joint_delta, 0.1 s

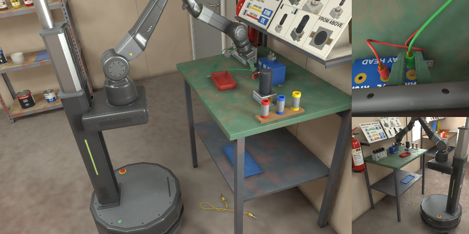R joints -12 54 71 -2 34 5, 730 75 915, 36 5 -93, -15 99 0, 14. Torso joints 495. Base. Camera 249 -1279 1570, 4 84 -54, 99 -12 -11

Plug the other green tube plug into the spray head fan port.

R500504491501505499486 B500500500
